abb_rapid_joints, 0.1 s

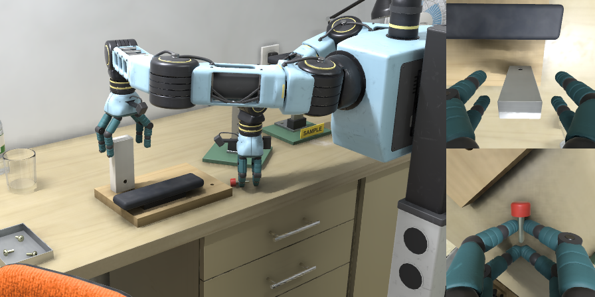R joints 91 -9 -117 76 98 -64 121, 400 103 16, 0 0 -100, 79 -61 0, 2, tips 19 -9 130, 19 10 130, -19 6 128, -19 -5 128. L joints 97 62 -101 81 -86 87 108, 521 396 149, 0 0 -100, 2 100 0, 84, tips 18 50 131, 19 -50 131, -19 -50 131, -19 50 131. Torso joints 655. Base. Camera -780 1202 752, 70 -60 -37, -64 -76 2
T_ROB_R: MoveAbsJ [91.3,-9.0,-116.8,76.4,98.2,-64.1,120.9], vmax, fine, tool0;
T_ROB_R: g_MoveTo 2.2;
T_ROB_R: Set_thumb [18.6,-8.7,130.0];
T_ROB_R: Set_index [18.6,9.7,130.1];
T_ROB_R: Set_middle [-18.6,6.0,128.4];
T_ROB_R: Set_ring [-18.6,-5.3,128.4];
T_ROB_L: MoveAbsJ [97.5,62.2,-100.6,81.4,-86.0,86.6,107.5], vmax, fine, tool0;
T_ROB_L: g_MoveTo 84.0;
T_ROB_L: Set_thumb [18.4,50.3,131.3];
T_ROB_L: Set_index [18.6,-50.0,131.5];
T_ROB_L: Set_middle [-18.6,-49.9,131.3];
T_ROB_L: Set_ring [-18.6,50.2,131.4];
Set_torso [655.0];
Set_base [0.0,0.0,0.0];

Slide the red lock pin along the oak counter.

T_ROB_R: MoveAbsJ [92.8,-4.3,-118.1,82.4,97.3,-62.6,121.8], vmax, fine, tool0;
T_ROB_R: g_MoveTo 0.0;
T_ROB_R: Set_thumb [18.6,1.0,126.1];
T_ROB_R: Set_index [18.6,-5.2,123.2];
T_ROB_R: Set_middle [-18.6,-4.0,123.4];
T_ROB_R: Set_ring [-18.6,4.7,123.4];
T_ROB_L: MoveAbsJ [97.3,62.2,-100.7,81.4,-86.1,86.3,107.5], vmax, fine, tool0;
T_ROB_L: g_MoveTo 84.8;
T_ROB_L: Set_thumb [18.4,51.2,131.2];
T_ROB_L: Set_index [18.6,-50.3,131.4];
T_ROB_L: Set_middle [-18.6,-49.7,131.2];
T_ROB_L: Set_ring [-18.6,50.5,131.4];
Set_torso [656.8];
Set_base [-0.1,0.1,0.0];
